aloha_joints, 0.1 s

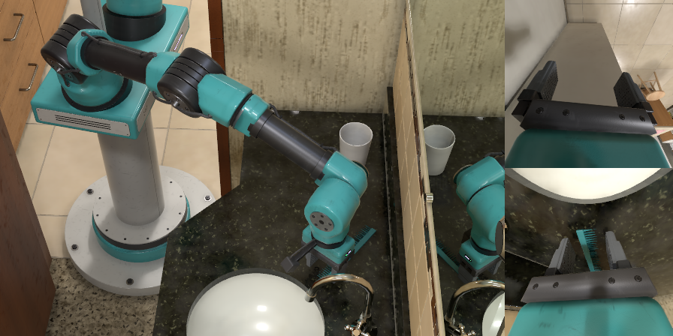R joints 22 54 47 -20 71 -80, 717 -623 33, 0 0 -100, -89 45 0, 52. L joints -26 5 110 -19 75 32, 448 210 332, 0 0 -100, 0 100 0, 94. Camera 825 -1585 1432, -17 64 -75, 97 24 -1
[-0.453, 0.084, 1.915, -0.324, 1.314, 0.561, 1.00, 0.388, 0.949, 0.827, -0.344, 1.245, -1.398, 0.55]

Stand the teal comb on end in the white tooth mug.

[-0.453, 0.084, 1.914, -0.324, 1.314, 0.561, 1.00, 0.394, 0.963, 0.842, -0.347, 1.215, -1.394, 0.55]
